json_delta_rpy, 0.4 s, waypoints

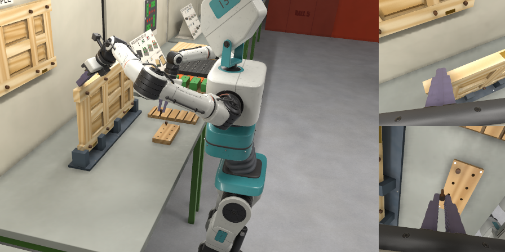R 412 -223 132, 15 24 -96, -97 -13 -18, 13. L 644 144 367, 69 -19 -70, -27 -96 0, 0. Base. Camera -90 1496 939, 18 -88 -45, -97 -23 6

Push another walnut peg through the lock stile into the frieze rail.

{"right": {"position": {"x": 24.8, "y": -3.4, "z": 52.5}, "rotation": {"roll": -10.0, "pitch": -17.8, "yaw": 17.0}, "grip": 0.00}, "left": {"position": {"x": 0.4, "y": 0.7, "z": -5.7}, "rotation": {"roll": 0.3, "pitch": 0.6, "yaw": 0.2}}, "base": {"forward": 0.5, "left": 0.0, "turn_left": 0.0}}
